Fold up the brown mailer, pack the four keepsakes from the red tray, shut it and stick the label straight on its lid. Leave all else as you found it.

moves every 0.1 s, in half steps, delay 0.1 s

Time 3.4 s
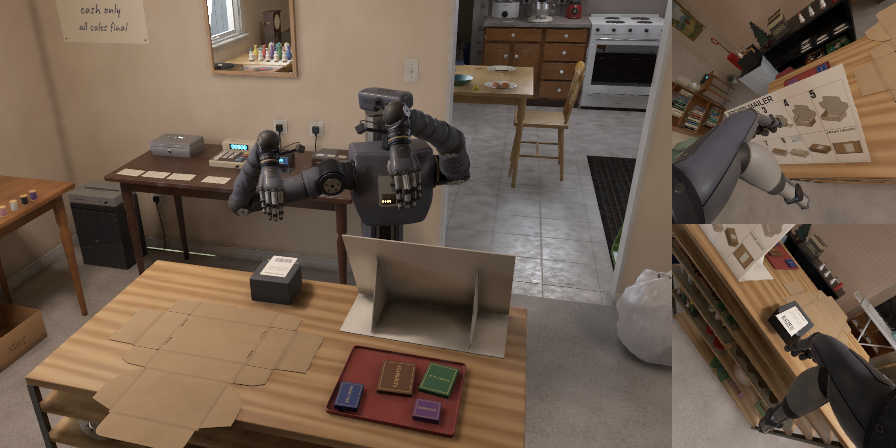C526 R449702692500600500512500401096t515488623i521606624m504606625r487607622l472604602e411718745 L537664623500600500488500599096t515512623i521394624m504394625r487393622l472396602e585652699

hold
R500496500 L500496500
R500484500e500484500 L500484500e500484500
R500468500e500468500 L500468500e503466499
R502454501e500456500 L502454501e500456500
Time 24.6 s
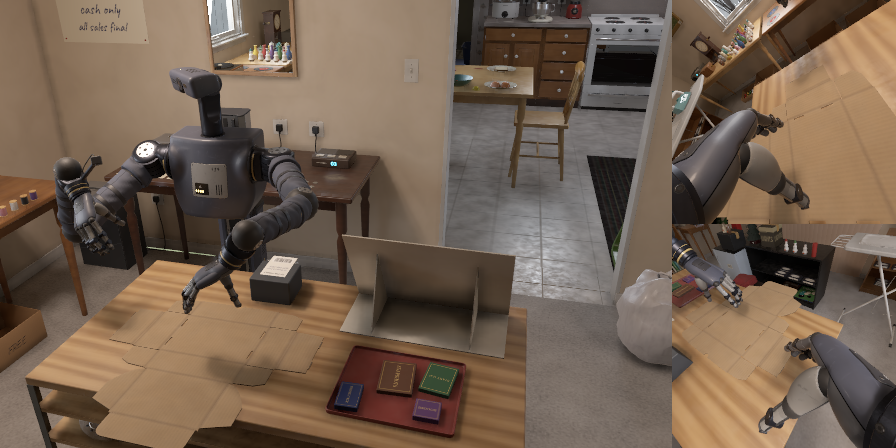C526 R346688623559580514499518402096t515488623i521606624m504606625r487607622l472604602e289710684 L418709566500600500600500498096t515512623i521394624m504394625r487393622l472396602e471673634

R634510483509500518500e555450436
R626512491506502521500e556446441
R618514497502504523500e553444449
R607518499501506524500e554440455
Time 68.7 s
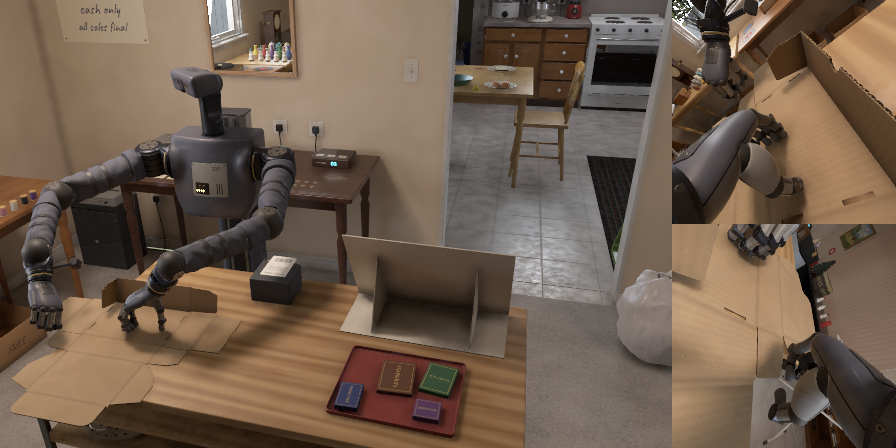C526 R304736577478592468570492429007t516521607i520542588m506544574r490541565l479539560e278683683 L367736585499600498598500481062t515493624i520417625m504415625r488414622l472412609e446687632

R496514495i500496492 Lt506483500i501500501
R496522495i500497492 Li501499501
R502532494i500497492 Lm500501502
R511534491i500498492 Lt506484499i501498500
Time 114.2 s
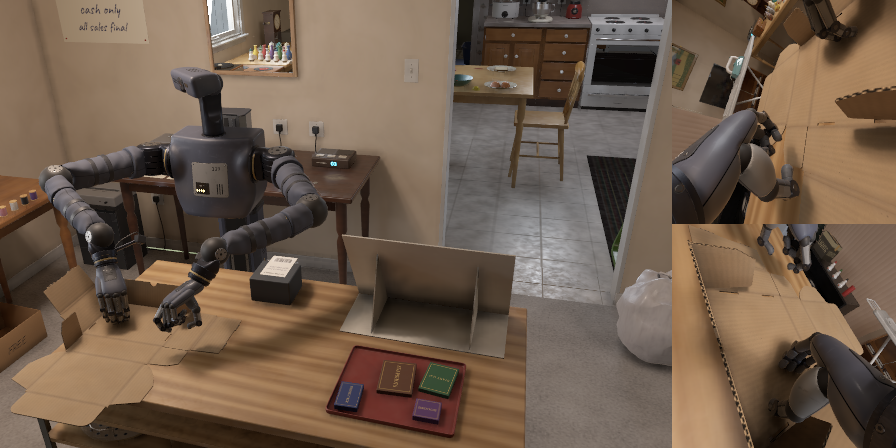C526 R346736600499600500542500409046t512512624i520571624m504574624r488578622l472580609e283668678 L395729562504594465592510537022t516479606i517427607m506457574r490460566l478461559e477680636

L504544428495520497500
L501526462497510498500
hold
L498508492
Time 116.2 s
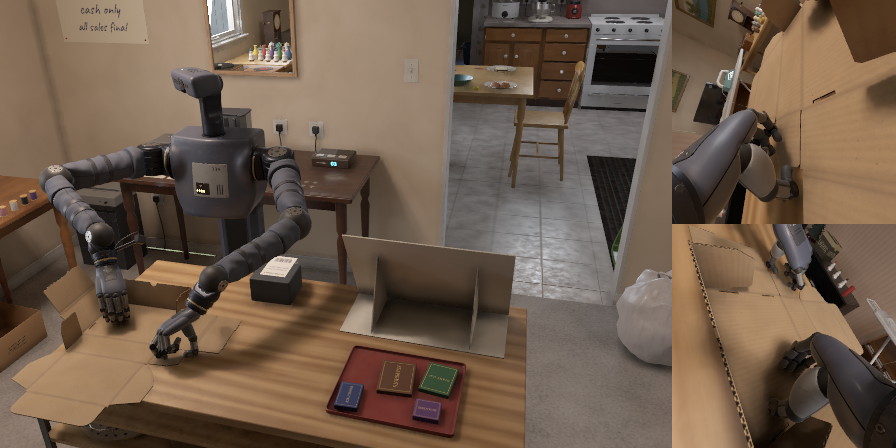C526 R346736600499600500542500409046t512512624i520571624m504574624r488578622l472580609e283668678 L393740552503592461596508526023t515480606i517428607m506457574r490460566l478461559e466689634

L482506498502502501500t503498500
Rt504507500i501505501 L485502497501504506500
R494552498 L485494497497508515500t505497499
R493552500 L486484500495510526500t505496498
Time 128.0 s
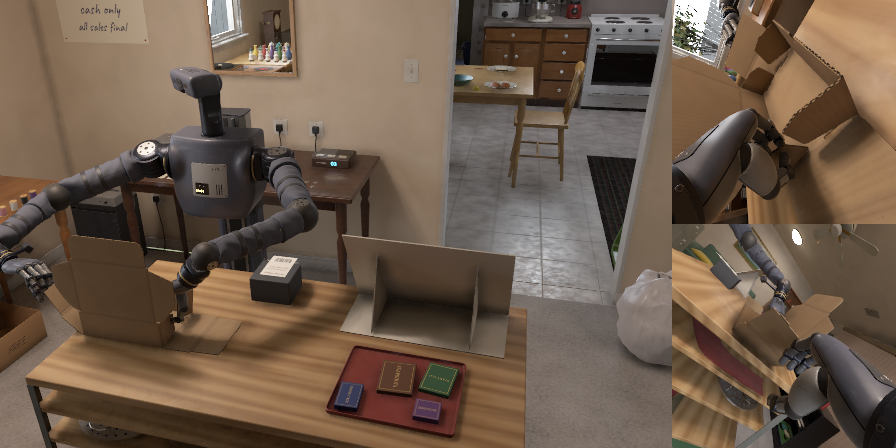C526 R291726612549577458576440477046t516516624i521577625m504577625r488578622l472580609e265694709 L384732578490594467596500473000t519462605i519449608m507454562r490457556l478458551e471682634

hold
Rt499497500i500503500m500504500r500503500l500504500
Rt499488500i500512500m500512500r500511500l501509500
Rt500481500i500519500m500519500r500517500l501514498
Rt500477499i500523499m500523500r500520500l500516495
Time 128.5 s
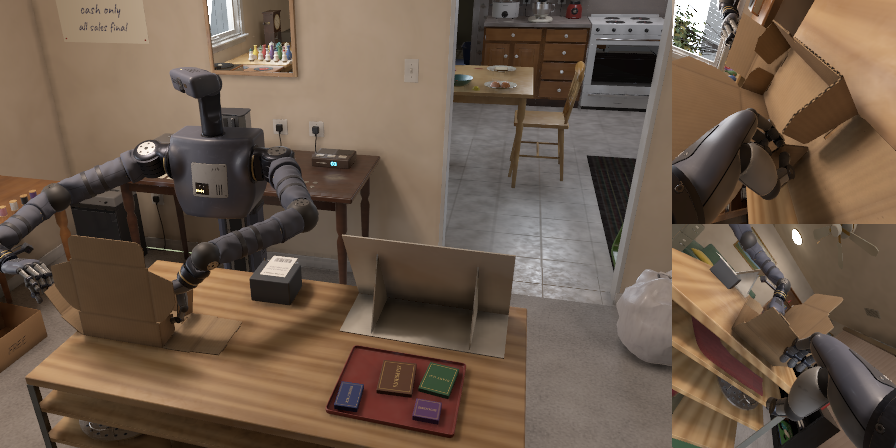C526 R291726611549577458576440477062t515509625i521586626m504586626r488586622l473587609e265694708 L384732578490594467596500473000t519462605i519449608m507454562r490457556l478458551e471682634

Rt500483498i500516498m500517499r500518500l500512495
Rm500509499l499509496
hold
hold
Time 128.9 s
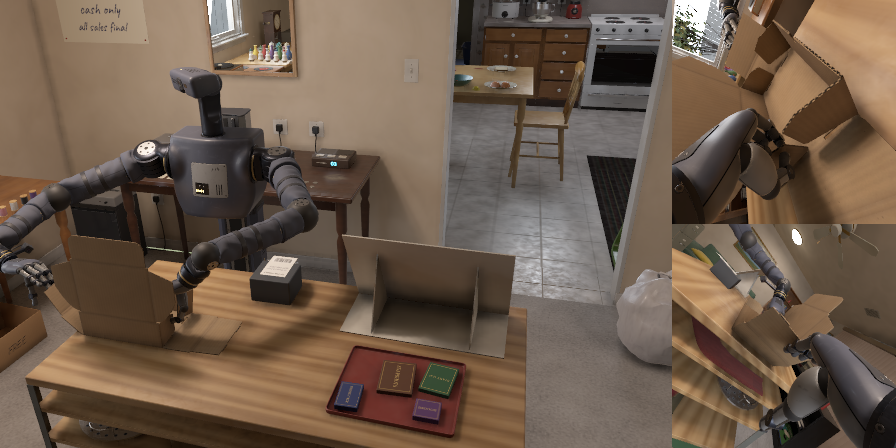C526 R291726611549577458576440477096t515489623i521602625m504606625r488607622l472602604e265694708 L384732578490594467596500473000t519462605i519449608m507454562r490457556l478458551e471682634

hold
hold
Rl500502499
hold
Rl500502499
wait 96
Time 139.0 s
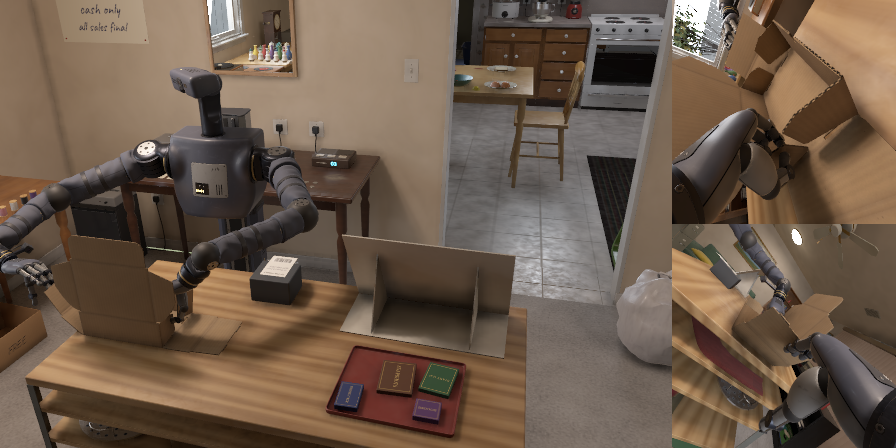C526 R291726611549577458576440477096t515488623i521604625m504606625r488607622l472604602e265694708 L384732578490594467596500473000t519462605i519449608m507454562r490457556l478458551e471682634

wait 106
R510502492t500508501i500497500m500496500r500497500l500498501
R522502486t500517501i500488500m500488500r500488500l500491504
R533502483t500516501i500490500m500487500l500492504e508516496
R539500481500502500500t500513500i500492499m500487500r500490499e509524497
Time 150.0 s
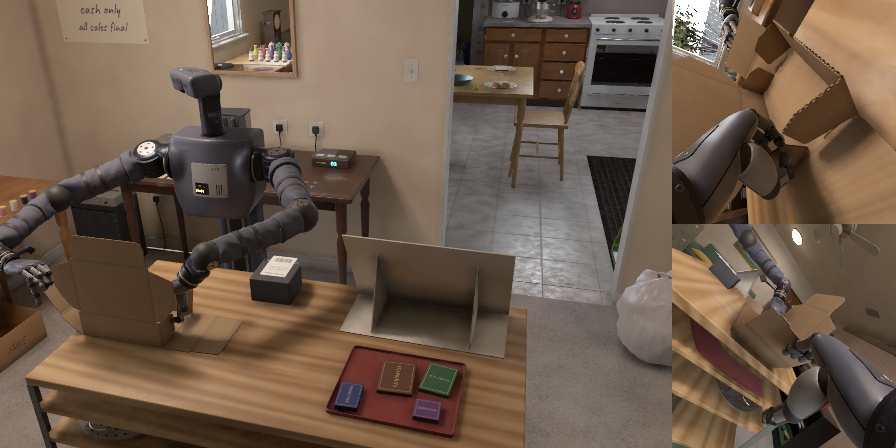C526 R294726610548577458576440477080t515501624i521594626m504598625r488598622l472598605e266694708 L384732578490594467596500473000t519462605i519449608m507454562r490457556l478458551e471682634

R552496479t500513500i500490499m500488500r500489499l501492503e511526495
R563488477502500501500t500506500i500489500m500488500r500489500l500487503e512522489
R574470475503498509500t500506500i500488500m500489500r500488500l500489502
R582452475508496517500i500495500m500495500r500495500l500493500
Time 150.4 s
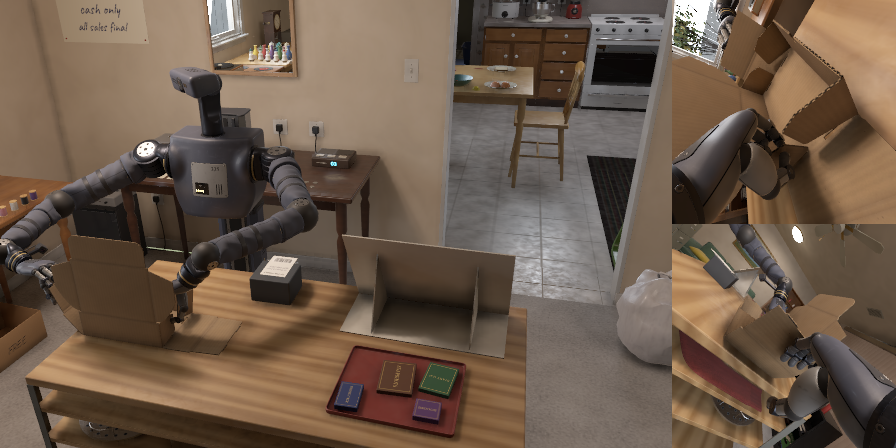C526 R305724606548578459577441477054t515513624i521582625m504582625r488585622l472586609e268699706 L384732578490594467596500473000t519462605i519449608m507454562r490457556l478458551e471682634

R592450474514496522500i500496500m500496500r500495500l500495500
R594464474518498524500t500499500i500499500m500500501r500496500l500496500
R571484480516498523500t501505500i500496500m500499500
R545498487514498519500t501513498i500493499m500497499
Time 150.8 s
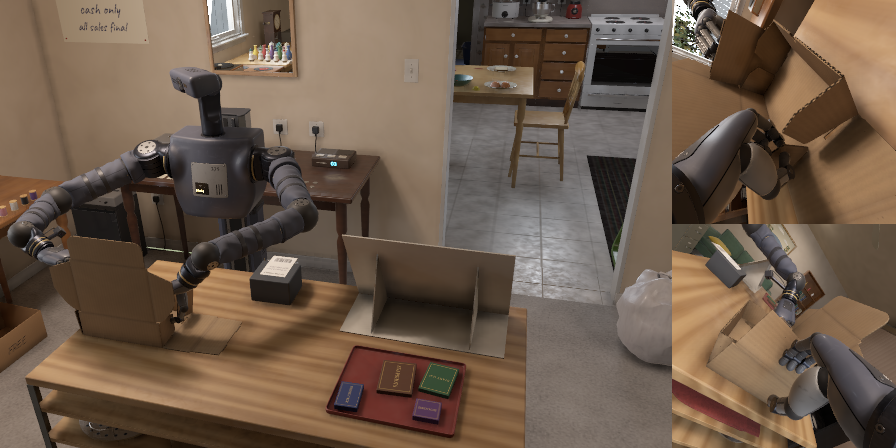C526 R324715602535588468586457473045t515515624i521574625m504576625r488578621l472579609e270693698 L384732578490594467596500473000t519462605i519449608m507454562r490457556l478458551e471682634

R534508489512498518500t500501500i500504501m501500500e514472468
R534514489514498519500i500509502m500503501
R536520490518496524500i501513502
R536528490520496528500i501512501
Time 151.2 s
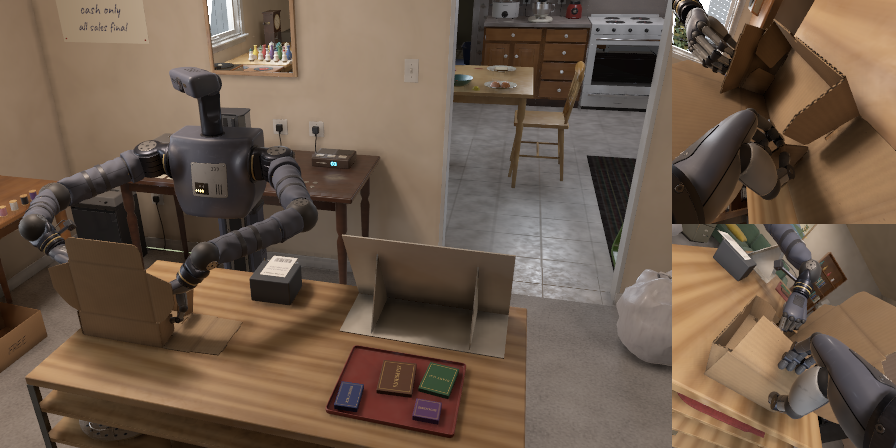C526 R330715600522595477591472471039t515518624i520569625m504576625r488577621l472579609e273686690 L384732578490594466596500473000t519462605i519448608m507454562r490457556l478458551e471682634

R530538491518494527500i501513501
R521548494514492522500i501513501
R509558497510494514500i501511501
R497562501507498507500i501507501
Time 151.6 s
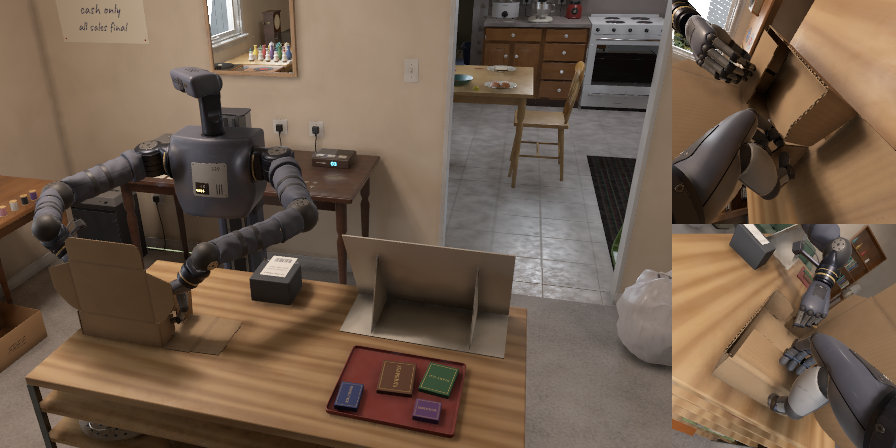C526 R335721599507599488596490473046t515517624i521581625m504575624r488577621l472579609e280682682 L384731578490594466596501473000t519462605i519449608m507454562r490457556l478458551e471682634

R484558502506500506500i500496500m500501501
R480544501504500505500i499493500
R487528498i499493500
R492516497m501497500
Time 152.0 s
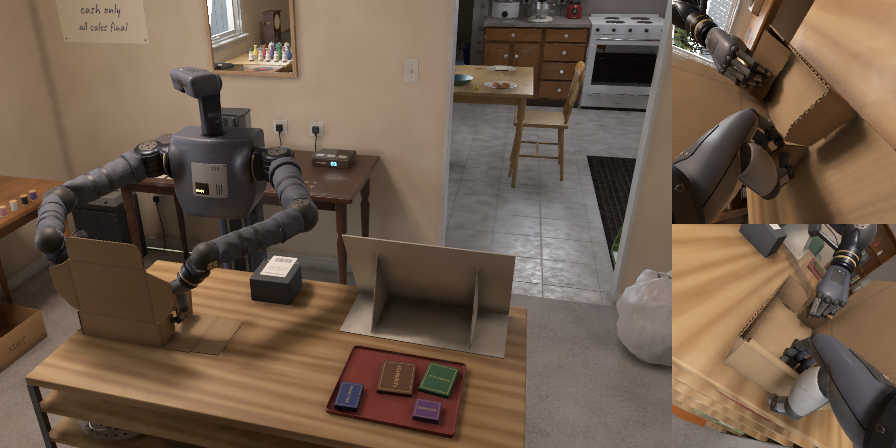C526 R333730600504600491596494473047t515517624i521580626m504578625r488577621l472579609e281686681 L384731578490594466596500473000t519462605i519449608m507454562r490457556l478458551e471682634

Ri500496499
Ri500496499 L500522500
Ri500495499m500497500
Ri500495500
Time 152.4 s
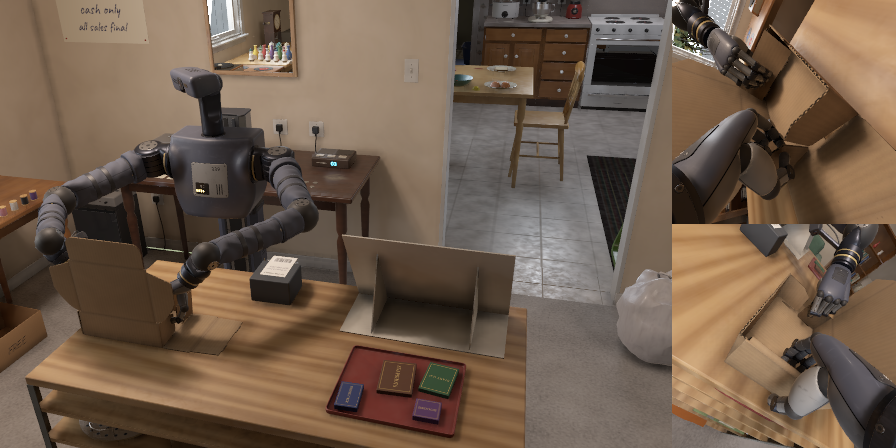C526 R333730600504600491596494473046t515517624i521578625m504578625r488577621l472579609e281686681 L384731578490594467596501473000t519462605i519449608m507454562r490457556l478458551e471682634

Ri500495500
Ri500494500m500497500
R492512502t500505500i500499500m500499500r500495500l500495500
R491518511i499500500
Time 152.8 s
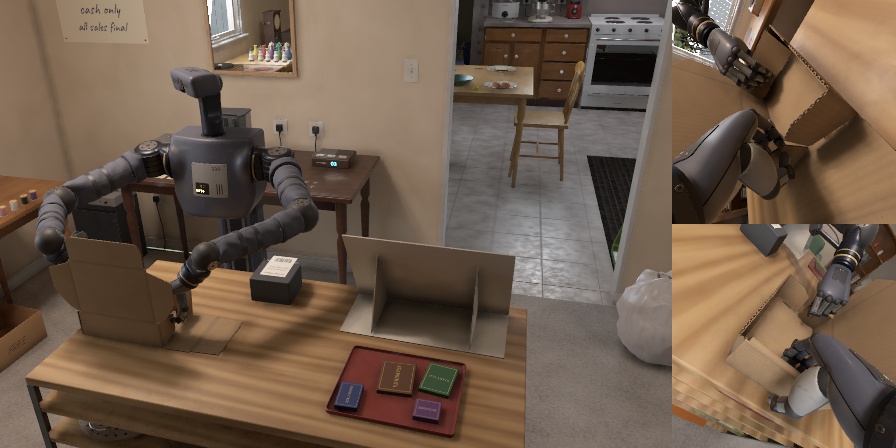C526 R333730600504600491596494473045t515517624i521578625m504577625r488577621l472578609e281686681 L384731578490594467596501473000t519462605i519449608m507454562r490457556l478458551e471682634

R490524515m499500500r500495500l500495500e487498513
R488524514t500504500i500499500m500499500r500501500l500495500e488502514
R487520508i501500500m500499500r501500500l500495500e494506508
Rt500504500m501499500r500499500l500495500e498504503
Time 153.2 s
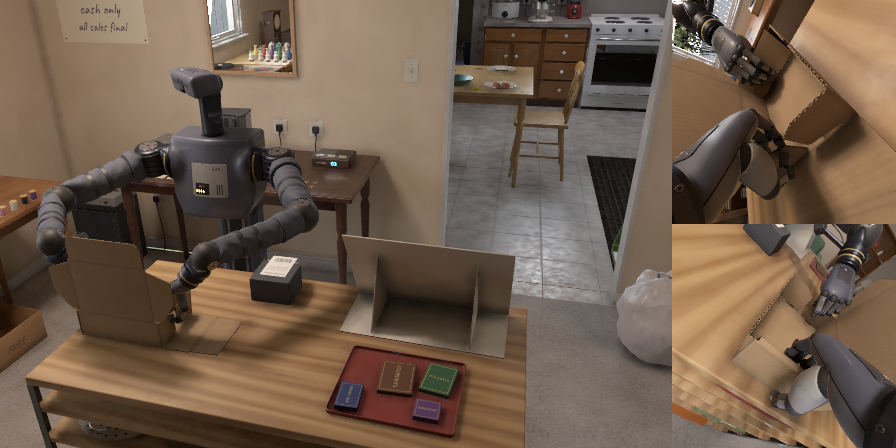C526 R332732602504599490596494473042t515523624i520580625m503579625r487577622l472571609e279686683 L384731578490594467596501473000t518462605i519449608m507454562r490457556l478458551e471682634

Rt500503500i501500500m501499500r500499500l501500500
Rt500503500m501499500
R490514501t500503500m500499500
R489518502t500503500m500499500r501499500
